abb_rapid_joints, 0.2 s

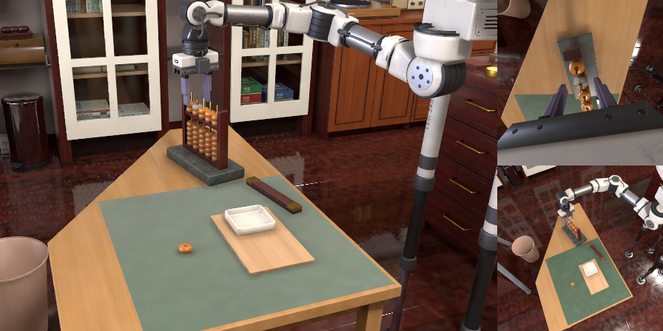R joints 67 100 -87 79 -80 96 -100, 764 -267 186, -2 1 -100, -93 -37 1, 50. Torso joints 531. Base. Camera 977 1166 631, -22 -89 -40, -97 23 3
MoveAbsJ [66.9,100.3,-86.9,78.6,-79.8,96.0,-99.6], vmax, fine, tool0;
g_MoveTo 49.7;
Set_torso [530.8];
Set_base [0.0,0.0,0.0];

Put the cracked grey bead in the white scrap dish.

MoveAbsJ [67.1,99.5,-87.6,79.2,-80.5,94.9,-99.3], vmax, fine, tool0;
Set_base [0.0,-0.2,0.0];
